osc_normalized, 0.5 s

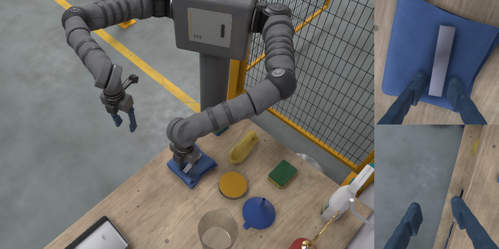R 569 -174 169, 0 0 -100, 9 100 0, 45. L 609 67 34, 0 0 -100, 32 95 0, 33. Camera 1100 289 1086, -53 -22 -82, -33 94 -5

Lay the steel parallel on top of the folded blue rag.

[0.000, 0.000, 0.000, 0.000, 0.000, 0.000, 0.28, -0.115, 0.069, 0.450, -0.009, -0.006, 0.073, 0.34]
